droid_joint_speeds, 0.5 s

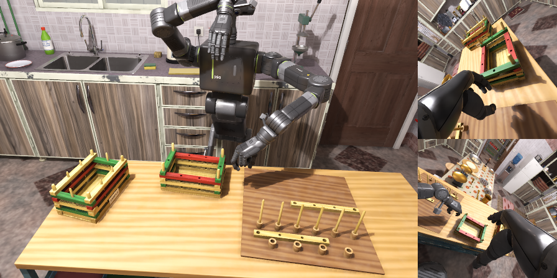R joints 128 7 -71 88 -90 109 -100, 367 50 502, 0 0 -100, 100 0 0, 96, tips 15 -12 123, 21 106 124, 4 106 125, -13 107 122, -28 104 102. L joints 89 44 -97 77 115 -50 -43, 561 191 123, 3 -1 -100, -43 90 -2, 34, tips 15 -22 124, 24 -71 125, 6 -71 125, -10 -40 66, -21 -39 59. Torso joints 351. Base. Camera 1446 273 806, -82 -21 -54, -26 97 2

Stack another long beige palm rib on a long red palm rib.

[0.00, 0.00, 0.00, 0.01, 0.00, 0.00, 0.00, 0.00, 0.000, 0.000, 0.000, 0.000, 0.000, 0.000, 0.000, 0.000, 0.000, 0.000, 0.000, 0.000, 0.000, 0.000, 0.000, 0.05, 0.36, -0.25, 0.00, -0.32, 0.36, 0.74, 0.65, 0.000, 0.000, 0.000, 0.000, 0.000, 0.000, 0.000, 0.000, 0.000, 0.000, 0.000, 0.000, 0.000, 0.000, 0.000, 0.001, 0.000, 0.000, 0.000]
